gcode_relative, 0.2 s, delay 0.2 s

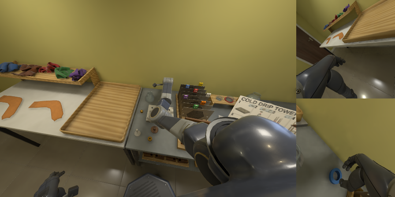R 657 -494 70, -2 -21 -98, 88 -48 8, 32, tips 15 23 124, 24 70 125, 6 70 125, -10 41 66, -22 39 60. L 297 296 79, 12 4 -99, -95 -28 -13, 96, tips 15 12 123, 21 -106 124, 4 -106 125, -13 -107 122, -28 -104 102. Base. Head -26 46. Camera 106 -36 685, 63 -30 -72, -44 -90 0

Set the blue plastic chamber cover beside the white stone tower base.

T1 G91 G1 X1.5 Y-2.0 Z-8.2 A0.0 B0.0 C0.0 S60.5
T1 M100 (thumb) 0.0 -16.8 0.0
T1 M100 (index) 0.0 17.3 0.3
T1 M100 (middle) 0.0 17.0 0.0
